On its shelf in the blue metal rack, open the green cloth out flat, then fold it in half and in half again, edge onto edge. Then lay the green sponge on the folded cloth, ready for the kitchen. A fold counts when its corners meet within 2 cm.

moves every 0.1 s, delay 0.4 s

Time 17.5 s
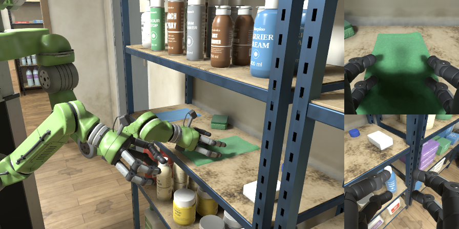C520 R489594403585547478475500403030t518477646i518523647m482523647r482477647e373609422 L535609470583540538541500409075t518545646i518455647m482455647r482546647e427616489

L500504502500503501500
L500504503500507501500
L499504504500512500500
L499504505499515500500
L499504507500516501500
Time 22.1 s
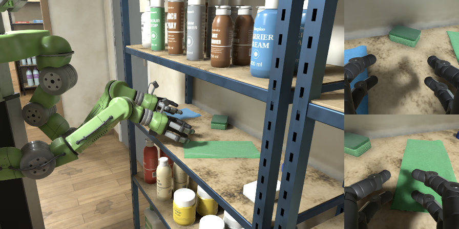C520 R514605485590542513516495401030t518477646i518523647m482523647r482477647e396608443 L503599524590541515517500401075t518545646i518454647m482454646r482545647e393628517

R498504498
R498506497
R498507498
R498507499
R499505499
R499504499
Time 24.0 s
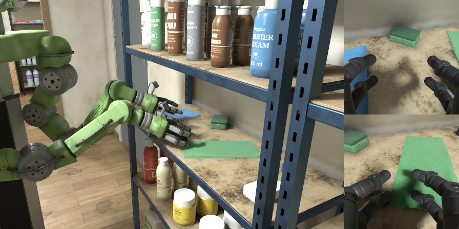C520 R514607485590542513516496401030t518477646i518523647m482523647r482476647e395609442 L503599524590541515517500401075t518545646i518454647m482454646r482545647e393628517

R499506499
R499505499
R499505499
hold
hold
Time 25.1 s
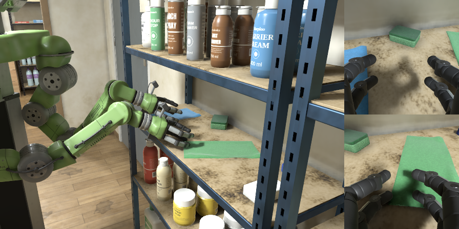C520 R513609485590541513516496401030t518477646i518523647m482530647r482477647e394610442 L503598524590541515517500401075t518545646i518454647m482454646r482545647e393628517

hold
hold
hold
Rm500486500
Rm500487500
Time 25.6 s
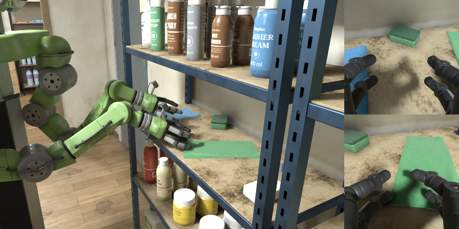C520 R513609485590541513516496401030t518477646i518523647m482545647r482477647e394610442 L503598524590541515517500401075t518545646i518454647m482454646r482545647e393628517

Rm500487500
Rm500489500
Rm500489500
Rm500490500
hold
hold
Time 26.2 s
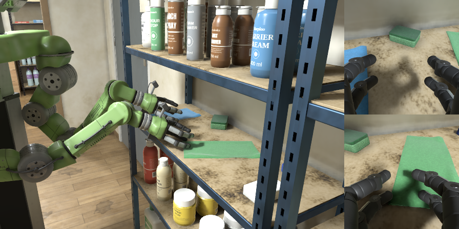C520 R513609485590541513516496401030t518477646i518523647m482531647r482477647e394610442 L503598524590541515517500401075t518545646i518454647m482454646r482545647e393628517

hold
hold
hold
hold
R499505499500500501500
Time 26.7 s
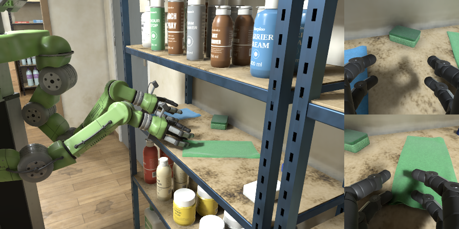C520 R513609485590541513516496401030t518477646i518523647m482522647r482477647e394610442 L503598524590541515517500401075t518545646i518454647m482454646r482545647e393628517

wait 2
Rm500511500
hold
Rm500511500
Rm500511500
Rm500510500
hold
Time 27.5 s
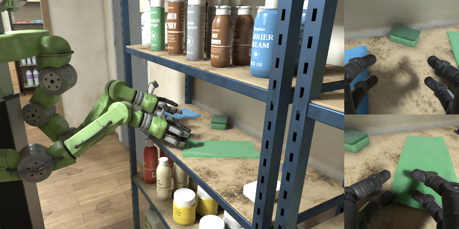C520 R513609485590542513516497401030t518477646i518523647m482528647r482477647e394610442 L503598524590541515517500401075t518545646i518454647m482454646r482545647e393628517

hold
hold
hold
R499505499500500501500
hold
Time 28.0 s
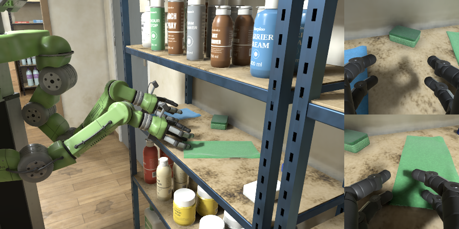C520 R513609485590542513516497401030t518477646i518523647m482541647r482477647e394610442 L503598524590541515517500401075t518545646i518454647m482454646r482545647e393628517

R499505499500500501500
hold
hold
Rm500514499
hold
Rm500513500
Rm500507500
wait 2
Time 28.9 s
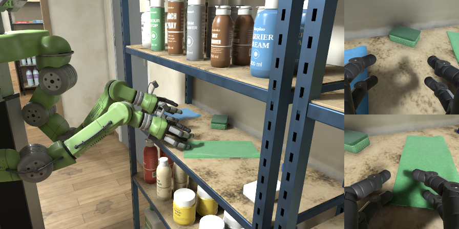C520 R513609485590542514516498401030t518477646i518523647m482546647r482478647e394610441 L503598524590541515517500401075t518545646i518454647m482454646r482545647e393628517

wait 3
R499505499500500501500
hold
Rr500499500
hold
hold
Rm500506500
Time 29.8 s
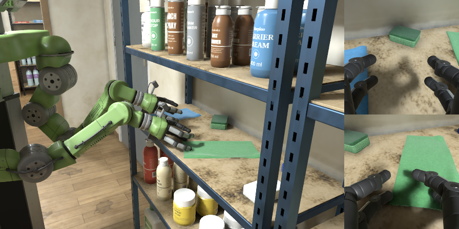C520 R514609485590542514516499401030t518477646i518523647m482555647r482478647e394611441 L503598524590541515517500401075t518545646i518454647m482454646r482545647e393628517

hold
Rm500506500
Rm500506500
Rm500506500
Rm500506499
Rm500505499
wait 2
Rm500501500
hold
R499503499502500501500
R499500498506500502500
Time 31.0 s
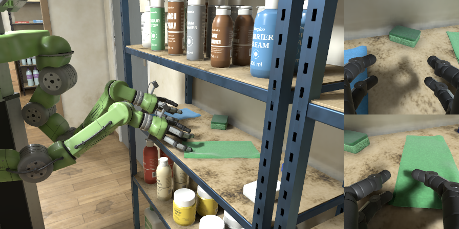C520 R514609485590542514516499401030t518477646i518523647m482567647r482477646e394611441 L503598524590541515517500401075t518545646i518454647m482454646r482545647e393628517

R499499498507500502500
R499500498
hold
hold
Rr500505500
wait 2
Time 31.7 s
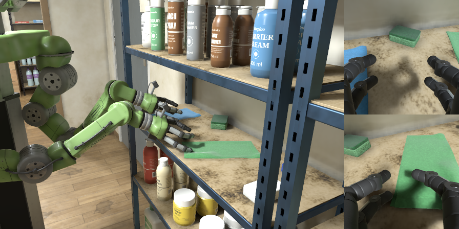C520 R514608484589542517516505401030t518477646i518523647m482567647r482477646e394611441 L503598524590541515517500401075t518545646i518454647m482454646r482545647e393628517

hold
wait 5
R499503500499500500500
R499505500497500500500
R498506500496500499500
R498506500496500499500
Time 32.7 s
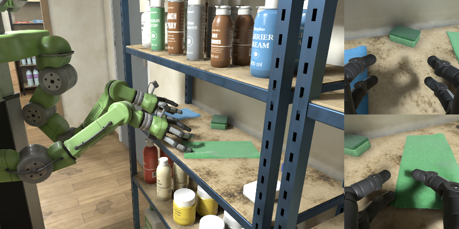C520 R514608484589542517516505401030t518477646i518523647m482567647r482482646e394611441 L503598524590541515517500401075t518545646i518454647m482454646r482545647e393628517

R499505500497500500500
hold
Rr500500501
hold
Rr500500502
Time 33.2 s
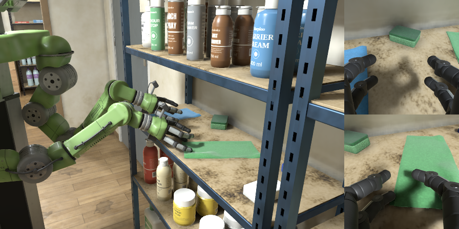C520 R513609485590541514516498401030t518477646i518523647m482567647r482482646e394611441 L503598524590541515517500401075t518545646i518454647m482454646r482545647e393628517

R499505500497500500500
R499504500495500500500
hold
R500505499r500498500
Rr500498499
Rr500497498
Rm500494500r500498499
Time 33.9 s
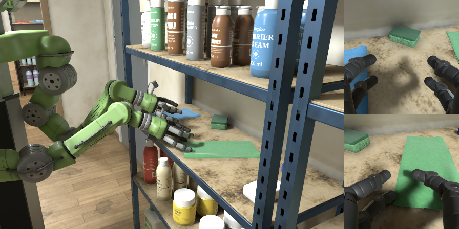C520 R513608485590541513516495402030t518477646i518523647m482567647r482483648e394610442 L503598524590541515517500401075t518545646i518454647m482454646r482545647e393628517

Rm500483503r500499500
Rr500501501
Rm500484502r500502502
Rm500484501r500504502
Rm500484500
Rm500487499
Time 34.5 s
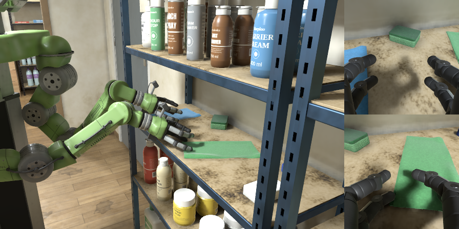C520 R514609485590541513516495401030t518477646i518523647m482558648r482481645e394610442 L503598524590541515517500401075t518545646i518454647m482454646r482545647e393628517

Rm500491498r500501500
Rm500493498r500498500
Rm500495498r500496499
Rr500495498
Rr500494498
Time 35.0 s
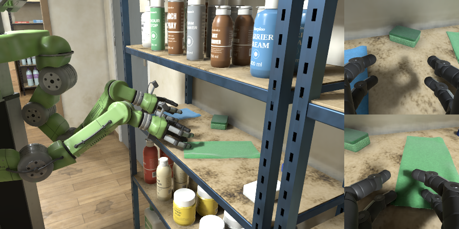C520 R513609485590541513517495402030t518477646i518523647m482536649r482484647e394610442 L503598524590541515517500401075t518545646i518454647m482454646r482545647e393628517

Rr500494499
Rr500494502
Rr500498503
R499504500502500501500r500504502
R499505499503500501500r500507501
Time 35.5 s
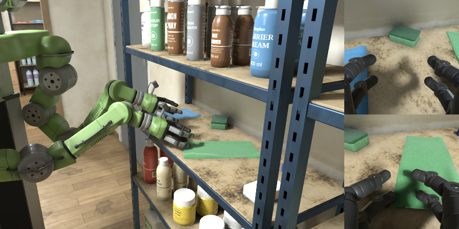C520 R514609485590541513516495401030t518477646i518523647m482530647r482482644e394610442 L503598524590541515517500401075t518545646i518454647m482454646r482545647e393628517

R499505499502500501500r500507501
Rr500506501
Rr500501502
Rr500496502
Rr500491501
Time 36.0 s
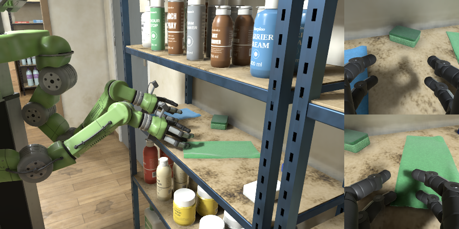C520 R513609485590541514516498401030t518477646i518523647m482530646r482485646e394611441 L503598524590541515517500401075t518545646i518454647m482454646r482545647e393628517

Rm500511500r500491500
R500506499m500516501r500492499
Rm500516501r500492500
R499505500500500501500m500516500r500490501
Rr500488503
Rr500491503
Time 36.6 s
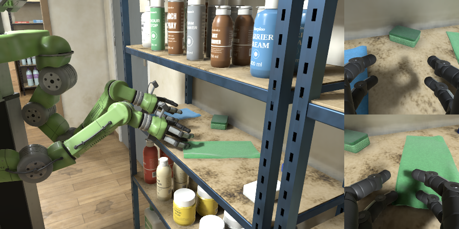C520 R513609485590541514516498401030t518477646i518523647m482534647r482485646e394611441 L503598524590541515517500401075t518545646i518454647m482454646r482545647e393628517

Rr500496503
Rr500500502
Rr500504502
Rm500501500r500505502
Rr500505501
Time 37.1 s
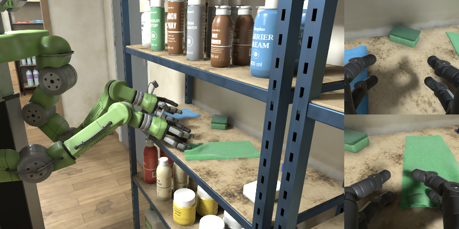C520 R513609484590542514516498401030t518477646i518523647m482551647r482480646e394611441 L503598524590541515517500401075t518545646i518454647m482454646r482545647e393628517

hold
Rr500502499
R500504498r500500498
R500497498r500498498
R500490499r500497498
R499488499
Rr500499500
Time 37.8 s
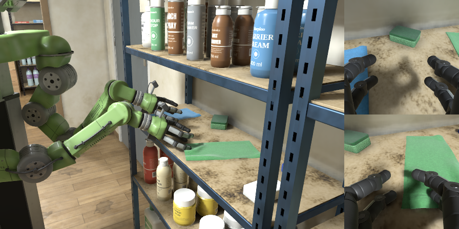C520 R513609485590541514517499401030t518477646i518523647m482552647r482484647e394611441 L503598524590541515517500401075t518545646i518454647m482454646r482545647e393628517

Rr500500501
R499499500r500501501
Rr500501501
hold
R499499498m500495500r500495500
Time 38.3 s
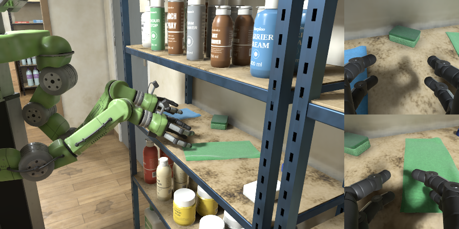C520 R513606485590542514516498401030t518477646i518523647m482552647r482481645e395609442 L503598524590541515517500401075t518545646i518454647m482454646r482545647e393628517

R499499496m500489500r500495500
R499499493500499500500m500488500
R500499491500498500500m500488500
R500499489500497500500m500488500
R500500489m500488500
R500499490500498499500m500488500
R500499493t500501500i500499500m500499500r500502500
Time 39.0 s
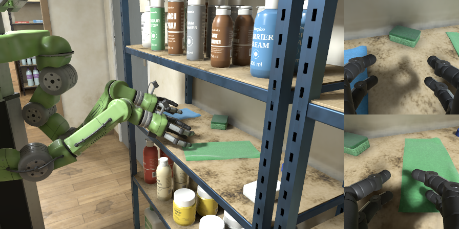C520 R514606483589542515517498402030t518477646i518523647m482542647r482477647e395610440 L503598524590541515517500401075t518545646i518454647m482454646r482545647e393628517

R499500495500499500500t500505499i500493498m500496499r500507498
Rt500500501i500501500m500497500r500500501
Rt500499500i500502500m500495500r500498500
Rm500495500
Rt500499500
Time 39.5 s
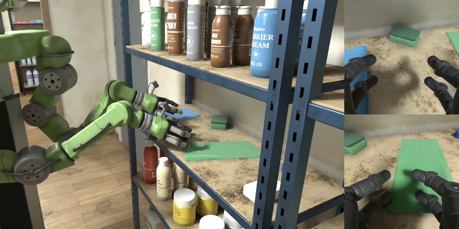C520 R514606478589542518521498402029t518477646i518522647m482529647r482478647e394610438 L503598524590541515517500401075t518545646i518454647m482454646r482545647e393628517

hold
hold
R497501501
R496503502
R495504502
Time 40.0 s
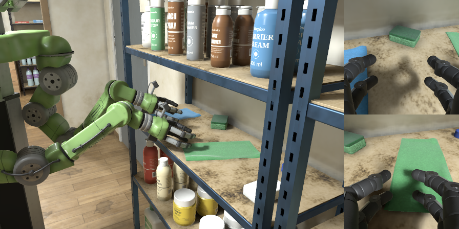C520 R514606478589542518521498402030t518477647i518523646m482523646r482477646e394610438 L503598524590541515517500401075t518545646i518454647m482454646r482545647e393628517

R496505501
R497506501
R498506500
R499504500
R499505500
